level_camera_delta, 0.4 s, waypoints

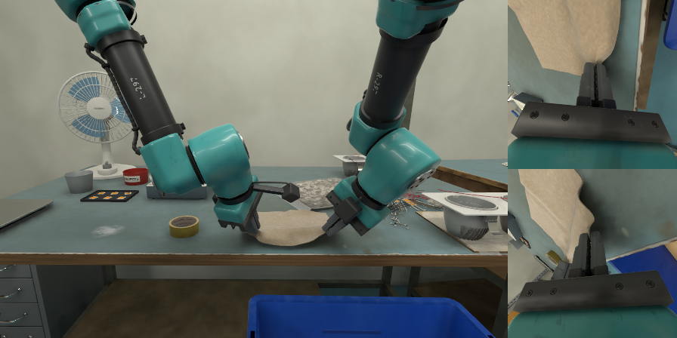R 164 239 496, -42 81 42, 57 59 -57, 2. L -8 239 500, 24 87 44, -34 50 -79, 2. Camera 277, 0 23 97, 100 -1 0

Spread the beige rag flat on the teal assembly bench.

R500504494500500500498 L500505495500500500499
